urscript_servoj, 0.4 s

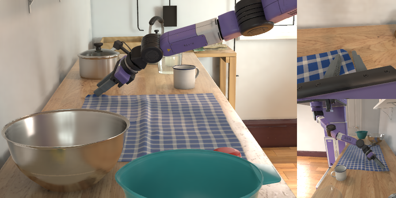R joints -41 64 -81 35 -144 25 12, 758 747 34, 39 71 -59, 91 -20 37, 34. Torso joints 544. Camera -946 603 424, 97 -2 -25, -2 -100 -2
servoj([-0.7129, 1.1247, -1.4106, 0.6109, -2.5186, 0.4318, 0.2068])
rq_move(177)
set_torso([0.544])

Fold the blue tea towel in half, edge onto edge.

servoj([-0.5345, 1.1010, -1.4190, 0.9682, -2.6681, 0.6253, 0.3231])
